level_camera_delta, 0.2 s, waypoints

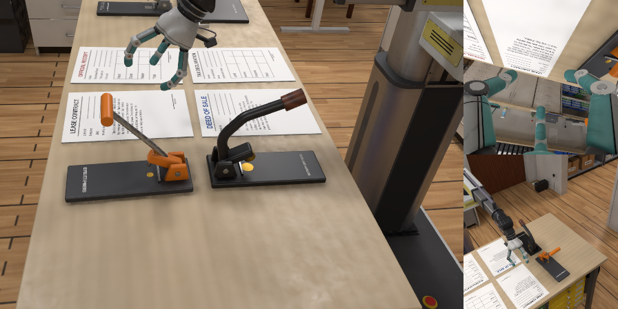R -138 508 910, -54 84 -8, -5 -12 -99, 86, tips 0 -51 146, 44 25 146, -44 26 146. Camera 665, 5 63 78, 100 -8 0

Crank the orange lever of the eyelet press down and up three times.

done
